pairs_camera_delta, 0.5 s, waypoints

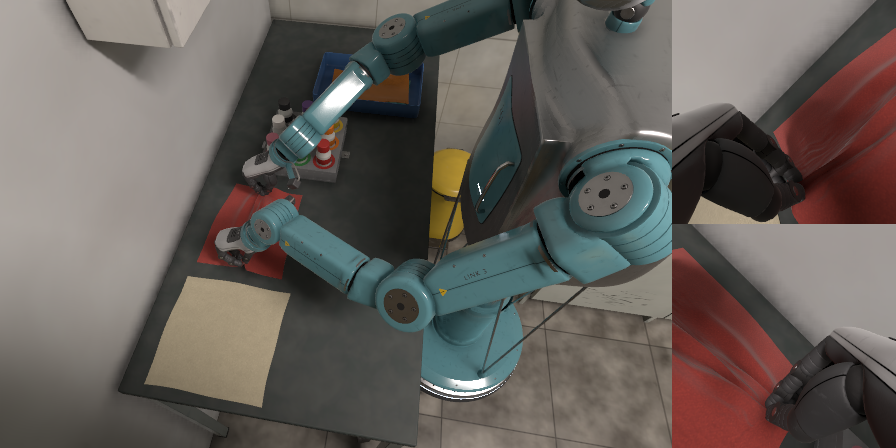R -179 -82 1062, 1 52 86, -98 -15 10, 0, tips 15 43 123, 19 50 125, 4 52 125. L -212 77 960, -1 56 83, 99 14 -9, 0, tips 15 -39 123, 20 -52 125, 4 -50 123. Base. Camera 885, 0 -54 -84

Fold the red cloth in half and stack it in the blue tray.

R: position x=-1 y=-13 z=-19 rotation rx=+0.0 ry=+0.1 rz=-0.1 thumb thumb_x=+2 thumb_y=+15 thumb_z=-6 index index_x=+0 index_y=-12 index_z=-5 middle middle_x=+0 middle_y=-6 middle_z=-3 | L: position x=-1 y=-12 z=-19 rotation rx=+0.0 ry=+0.1 rz=-0.1 thumb thumb_x=+2 thumb_y=-19 thumb_z=-8 index index_x=+0 index_y=+14 index_z=-6 middle middle_x=+0 middle_y=+3 middle_z=-1 | base forward=+0 left=+0 turn_left=+0.0
